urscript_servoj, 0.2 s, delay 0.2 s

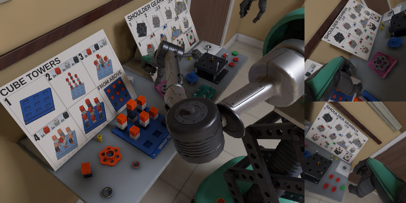R joints 92 74 -89 137 -126 65 -121, 432 -172 1034, 9 2 -100, 97 22 10, 40, tips 15 19 124, 21 74 125, 4 74 125, -12 75 122, -27 77 109. L joints -9 79 -3 125 50 -47 23, 441 312 925, 11 11 -99, -94 35 -6, 25, tips 15 -19 125, 15 -74 125, 7 -43 74, -10 -40 66, -22 -39 60. Torso joints 302. Camera -134 738 1519, 57 -41 -71, -58 -82 1
servoj([1.6019, 1.2830, -1.5496, 2.3889, -2.2074, 1.1272, -2.1194]) # right
rq_move(149) # right
set_thumb([0.015, 0.019, 0.124]) # right
set_index([0.021, 0.074, 0.125]) # right
set_middle([0.004, 0.074, 0.125]) # right
set_ring([-0.012, 0.075, 0.122]) # right
set_little([-0.027, 0.077, 0.109]) # right
servoj([-0.1539, 1.3846, -0.0583, 2.1866, 0.8687, -0.8130, 0.3961]) # left
rq_move(189) # left
set_thumb([0.015, -0.019, 0.125]) # left
set_index([0.015, -0.074, 0.125]) # left
set_middle([0.007, -0.043, 0.074]) # left
set_ring([-0.010, -0.040, 0.066]) # left
set_little([-0.022, -0.039, 0.060]) # left
set_torso([0.302])

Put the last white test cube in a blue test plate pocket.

servoj([1.6018, 1.2840, -1.5495, 2.3872, -2.2053, 1.1250, -2.1215]) # right
rq_move(148) # right
set_index([0.021, 0.075, 0.125]) # right
servoj([0.2069, 1.0877, -0.2987, 2.1035, 0.6330, -1.1325, 0.5451]) # left
set_little([-0.021, -0.039, 0.060]) # left
